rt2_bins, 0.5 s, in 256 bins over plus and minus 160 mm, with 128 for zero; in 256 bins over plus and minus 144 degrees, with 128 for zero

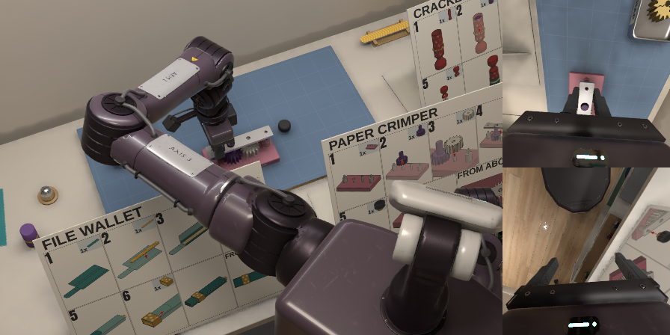R 373 42 912, 0 0 -100, 0 100 0, 110. L 323 565 886, 0 -1 -100, 51 86 0, 26. Base. Camera -363 -91 2345, 40 33 -85, 61 -79 -2

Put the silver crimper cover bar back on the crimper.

0 128 128 128 128 128 128 0 129 128 119 128 128 128 217 128 128 128
